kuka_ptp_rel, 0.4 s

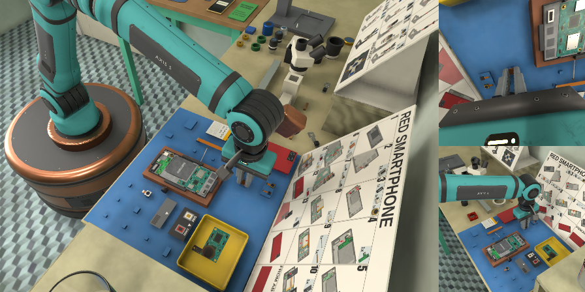R joints 5 24 83 0 73 -99, 878 -74 20, 0 0 -100, -100 -6 0, 10. Camera 1005 -427 639, -30 53 -80, 86 52 2

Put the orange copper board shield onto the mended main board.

PTP_REL {A1 0.42, A2 -0.90, A3 -0.12, A4 0.00, A5 1.01, A6 -0.42}
GRIP(7.1)
